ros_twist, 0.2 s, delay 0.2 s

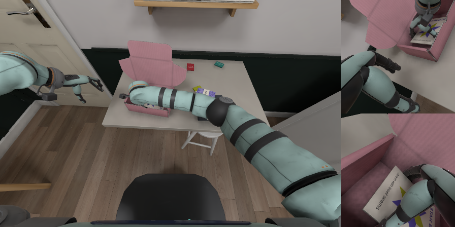R 563 137 782, 3 17 -99, 98 -20 0, 81, tips 13 -17 100, 18 96 100, 4 91 105. L 490 327 909, -1 0 -100, -82 58 1, 70, tips 13 3 104, 17 -78 107, 3 -82 105. Base. Head 0 47. Camera 180 2 1277, 51 0 -86, 0 -100 0

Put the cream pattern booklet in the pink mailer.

right_twist: {linear: {x: 0.002, y: -0.004, z: 0.001}, angular: {x: 0.00, y: 0.00, z: 0.00}}
right_gripper: {position: 0.081}
right_thumb: {thumb_x: 0.000, thumb_y: 0.000, thumb_z: 0.000}
right_index: {index_x: 0.000, index_y: 0.000, index_z: 0.000}
right_middle: {middle_x: 0.000, middle_y: 0.000, middle_z: 0.000}
left_twist: {linear: {x: 0.000, y: 0.000, z: 0.000}, angular: {x: 0.00, y: 0.00, z: 0.00}}
left_gripper: {position: 0.070}
left_thumb: {thumb_x: 0.000, thumb_y: 0.000, thumb_z: 0.000}
left_index: {index_x: 0.000, index_y: 0.000, index_z: 0.000}
left_middle: {middle_x: 0.000, middle_y: 0.000, middle_z: 0.000}
cmd_vel: {linear: {x: 0.000, y: 0.000}, angular: {z: 0.00}}
head: {pan: 0.00, tilt: 0.00}
